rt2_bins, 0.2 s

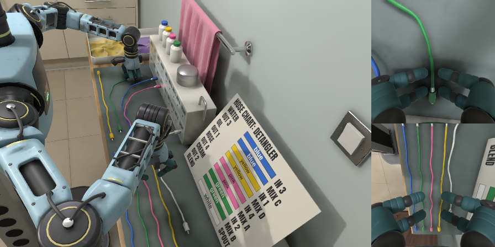R 362 -261 907, 0 0 -100, 100 0 0, 24, tips 19 -20 109, 19 20 109, -19 20 109, -19 -20 109. L 437 360 787, -2 0 -100, -14 99 1, 14, tips 19 15 109, 19 -16 109, -19 -17 109, -19 17 109. Base. Camera 224 -723 1590, 31 65 -69, 93 -34 10

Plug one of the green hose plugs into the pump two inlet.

0 128 128 128 128 128 128 200 128 128 128 128 128 128 128 128 128 128 128 128 128 128 128 128 128 128 201 128 130 128 128 128 128 128 128 127 128 128 128 128 128 128
